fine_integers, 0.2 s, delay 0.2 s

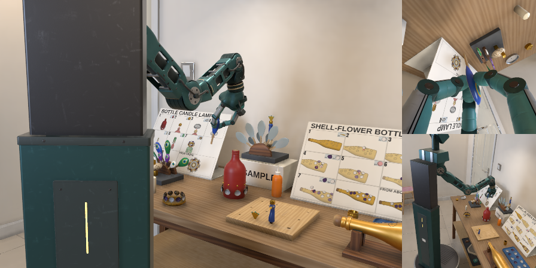R 520 -316 248, 35 41 -84, 11 87 48, 3, tips 0 -7 150, 13 8 152, -6 4 151. Base. Camera -810 -168 424, 99 -6 -16, -6 -100 2
52037,-31561,24787,2809,27263,6646,321,0,-673,15041,1347,778,15172,-643,371,15099,0,0,0

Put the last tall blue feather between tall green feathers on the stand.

56856,-23961,20697,2894,26469,7591,0,0,263,14499,-645,-218,13938,1060,-230,14093,17,0,4
